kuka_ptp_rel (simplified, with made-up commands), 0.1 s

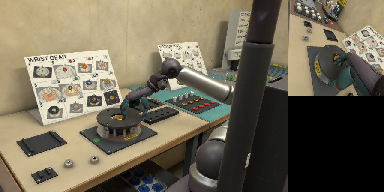R joints 78 77 125 118 -64 71 7, 417 16 929, 4 6 -100, 72 69 7, 51, tips 16 13 125, 24 79 126, 6 79 126, -10 43 56, -22 42 51. Torso joints 499. Base. Camera -242 604 1338, 68 -65 -34, -68 -73 5

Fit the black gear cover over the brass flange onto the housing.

PTP_REL {A1 0.01, A2 0.01, A3 -0.07, A4 0.08, A5 -0.05, A6 -0.08, A7 0.03}
GRIP(32.0)
